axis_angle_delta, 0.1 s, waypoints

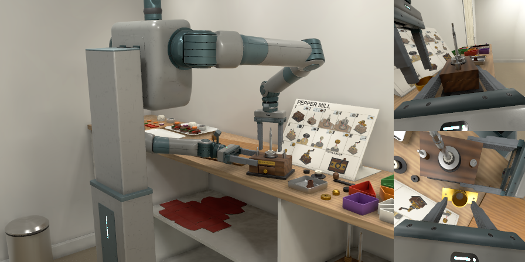R 597 -38 80, 0 0 -100, -41 91 0, 74. L 492 -78 58, 40 -91 -8, -92 -40 0, 100. Base. Camera -842 -1400 607, 59 78 -22, 79 -61 -3

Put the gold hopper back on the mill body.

right position: 0.1 0.1 -2.0; rotation: -0.03 0.16 -0.99 0.6
left position: 0.1 0.0 0.0; rotation: 0.26 -0.34 0.90 0.7; gripper: 9.0
base: 0.0 0.0 0.0
